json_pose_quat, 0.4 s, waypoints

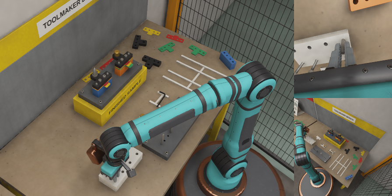R 451 464 83, 0 0 -100, 15 99 0, 9. Camera 147 1043 1292, 22 -62 -76, -91 -41 7
{"arm": {"position": [0.451, 0.464, 0.083], "rotation": [0.000, 0.074, 0.997, 0.000], "gripper": 0.009}}

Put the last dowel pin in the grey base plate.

{"arm": {"position": [0.451, 0.465, 0.094], "gripper": 0.000}}
